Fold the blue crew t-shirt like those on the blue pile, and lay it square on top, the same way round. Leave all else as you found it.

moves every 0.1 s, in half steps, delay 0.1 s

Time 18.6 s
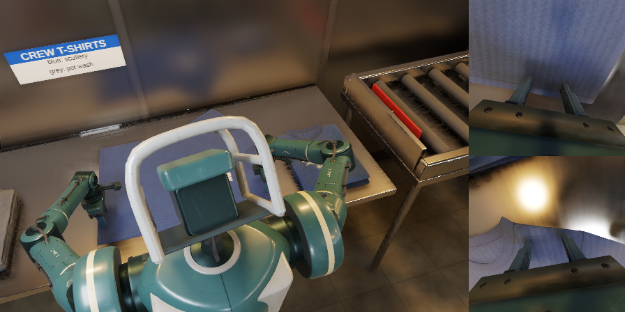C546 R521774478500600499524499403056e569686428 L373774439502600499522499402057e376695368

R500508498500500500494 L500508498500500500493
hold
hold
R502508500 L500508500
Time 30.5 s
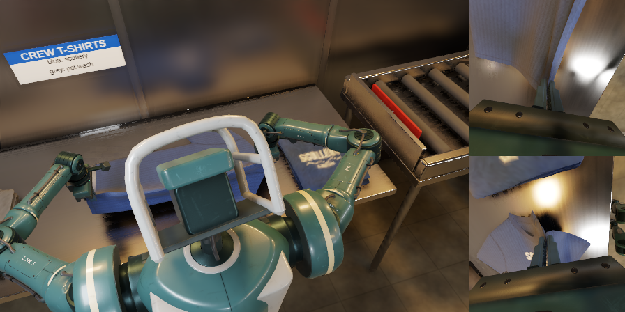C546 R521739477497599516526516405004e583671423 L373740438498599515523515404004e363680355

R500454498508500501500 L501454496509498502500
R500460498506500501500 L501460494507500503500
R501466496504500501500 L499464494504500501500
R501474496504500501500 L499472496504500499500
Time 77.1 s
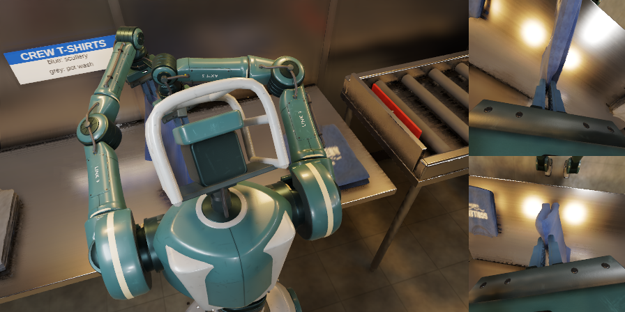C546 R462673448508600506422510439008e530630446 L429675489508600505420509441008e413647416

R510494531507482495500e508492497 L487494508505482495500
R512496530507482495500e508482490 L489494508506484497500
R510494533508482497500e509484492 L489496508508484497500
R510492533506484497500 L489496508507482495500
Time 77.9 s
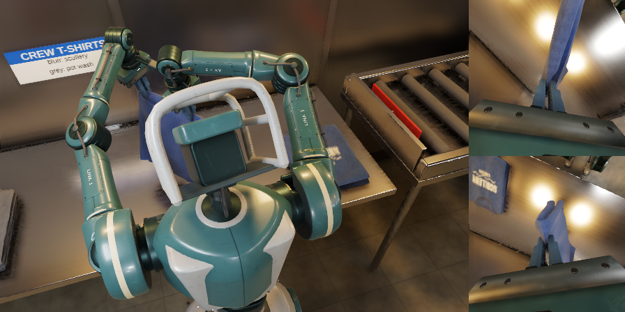C546 R466671462511598517441520422008e533627445 L424673493512598516439520424007e407648414

R511496539505482495500 L493496507507482495500
R513496538506482497500 L491498508507482495500
R513498536508482497500 L494498509505484495500
R511500537507484495500 L494496509505484495500
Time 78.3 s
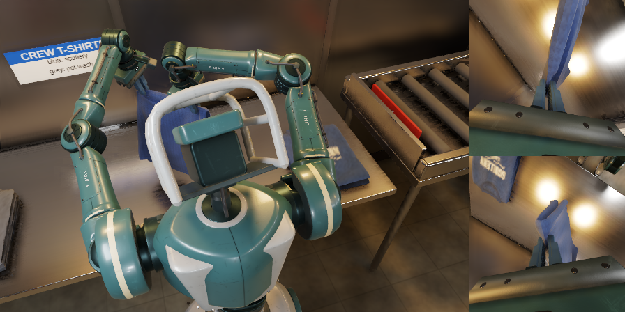C546 R468670470512597523452526416008e535628446 L422673494513597522450526417007e404650413

R509498537505484495500 L494498511508482497500
R507498539505482495500 L494498513508482497500
R507498539508482497500 L496498513505482495500
R507498539508482497500 L496498513508484497500
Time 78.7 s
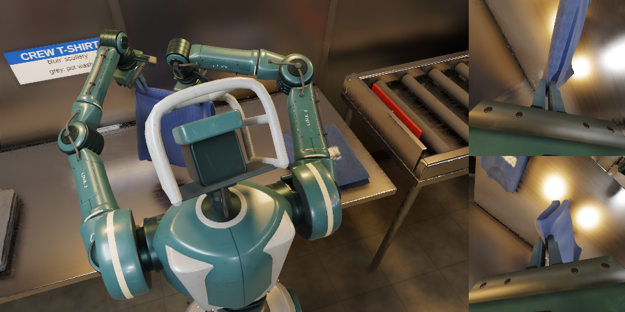C546 R470670478512595528464531412008e536629447 L421672497512595528462531413007e402650412

R505498540508484499500 L496498513508484499500
R501500540510484500500 L497500515508484501500
R504500542510482500500 L497500515510482500500
R506500542510482500500 L497498515510484500500
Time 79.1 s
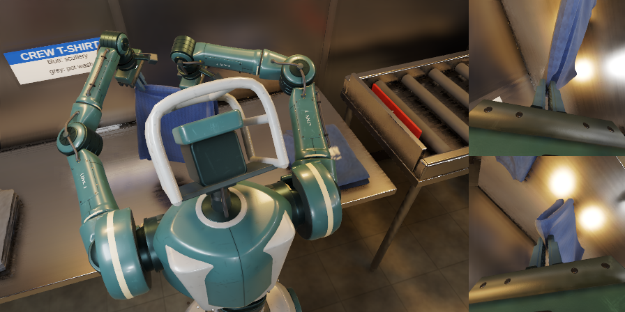C546 R470670487509593535475537410008e538630448 L420672500510593535473536411007e402651412

R504500544510484500500 L495498517510484498500
R500498545510484498500 L499498518510484498500
R499496547510484498500 L499500516510482500500
R499496547510484500500 L497498517510482500500e498494498
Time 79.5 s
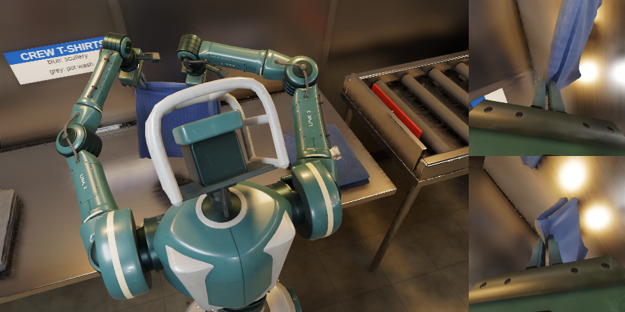C546 R471669496505590543487543411008e540632449 L420672503506590542484543411007e401652412

R500496547510484500500 L497498519510484500500
R503498548510484500500 L499496518510484500500
R501498551510482500500 L499500518510484500500
R499498551510482500500 L500500520510484500500
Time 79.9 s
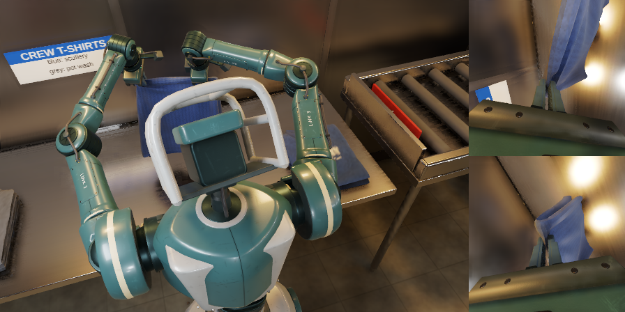C546 R471669506500587549497549413008e541634450 L420672507500587549495549413007e401652412

R497498551510484500500 L500500520510484498500
R497500549510484500500 L500500520510484498500
R498500553510484500500 L502500520508484501500
R500498555510484500500 L502498522508482501500
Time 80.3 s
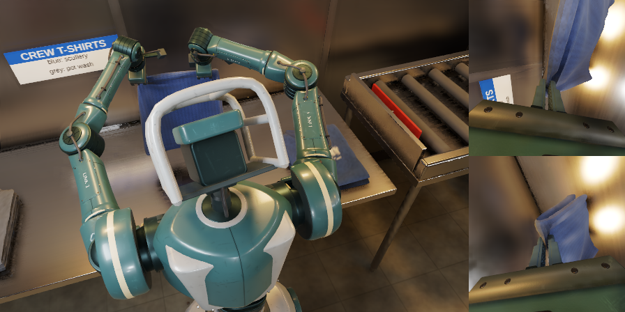C546 R470669517493584555508555417008e541637451 L419672511495583555506555417007e403652413

R501496551510484500500 L502496522510484500500
R500498545510484500500 L502498520510486500500
R497498539508488501500 L501500516508488501500
R496500533506490499500 L500500512506490501500
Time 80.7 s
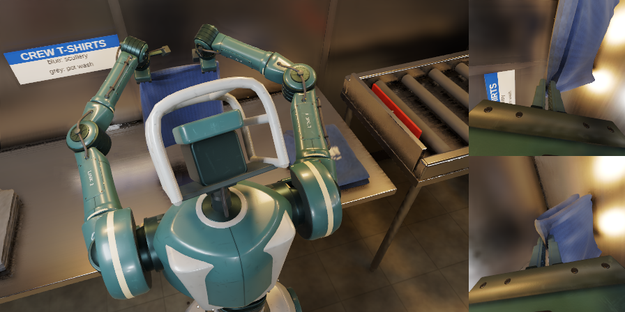C546 R470668527487580559517561422008e540640452 L420671516488580559515561422007e407652414

R497500527504492499500 L502500510504492499500
R497498519504494501500 L501500508504494499500
R499498508 L501498504
hold
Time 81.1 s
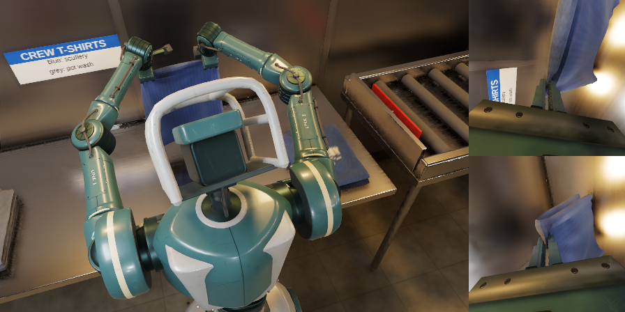C546 R469668533483578561522563425008e538642453 L420672518485578561520563425007e409652415

hold
hold
hold
hold
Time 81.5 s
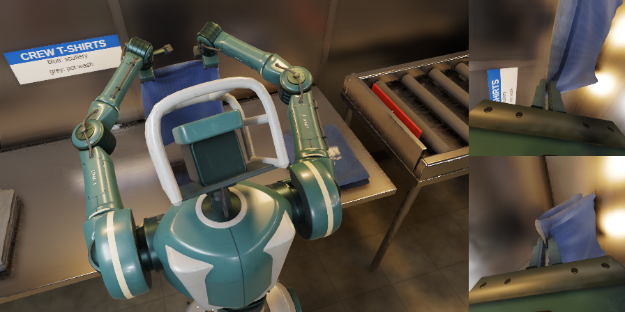C546 R469668534483577561522563426008e538642453 L420672518484577562519563425007e409652415

hold
hold
hold
hold
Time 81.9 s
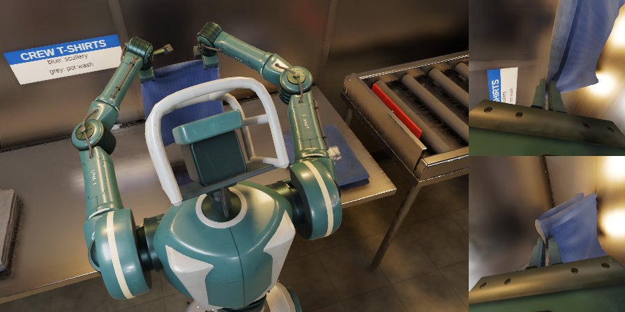C546 R470668534483577561522563426008e538642453 L420672518484577562519563425007e409652415

hold
hold
hold
hold
